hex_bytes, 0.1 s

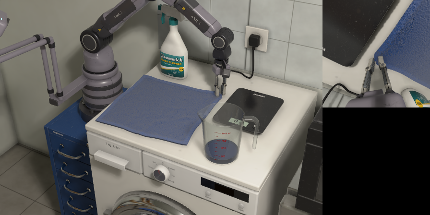R 178 919 1454, 0 100 0, -94 0 -34, 10. Camera 939, -2 56 83, 100 3 0

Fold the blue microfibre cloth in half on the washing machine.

80081A7FF801812800EFC
